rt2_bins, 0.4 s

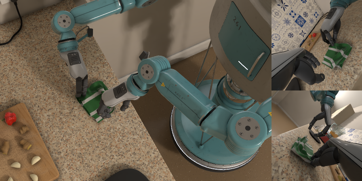R 631 -124 922, 17 40 -90, 9 90 42, 0, tips 15 39 126, 22 51 126, 3 49 126. L 570 -2 966, 3 9 -100, -98 20 -1, 30, tips 16 -25 124, 21 -69 125, 4 -72 125. Camera 788 434 2094, -24 -37 -90, -88 47 4

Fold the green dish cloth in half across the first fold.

0 128 128 128 128 128 128 254 128 128 128 128 128 128 128 128 128 137 131 119 117 130 184 166 128 128 128 128 128 128 128 128 128
